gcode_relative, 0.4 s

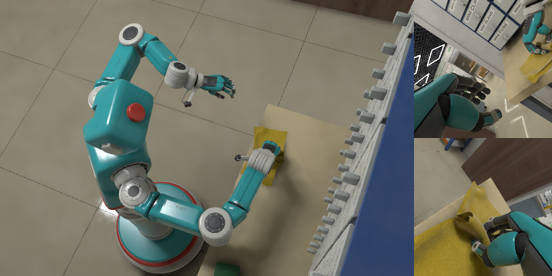R 444 -131 9, 1 0 -100, 69 72 1, 3, tips 11 27 79, 14 38 81, 3 41 81, -8 39 80, -18 41 72. L 402 52 105, 41 -22 -88, -77 43 -47, 22, tips 10 -15 82, 14 -47 83, 3 -47 82, -8 -47 80, -19 -48 72. Camera 230 -579 1268, 5 41 -91, 92 -37 -12

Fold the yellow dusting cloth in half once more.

T1 G91 G1 X2.2 Y1.1 Z10.7 A0.3 B-0.3 C0.0 S0.0
T1 M100 (thumb) 0.9 3.0 -0.8
T1 M100 (index) 0.2 -2.3 -0.4
T1 M100 (middle) 0.0 -2.8 -0.9
T1 M100 (ring) 0.0 -1.3 0.0
T1 M100 (little) -0.1 -1.6 0.0
T2 G91 G1 X0.2 Y-0.3 Z-0.1 A0.0 B0.0 C0.0 S22.5
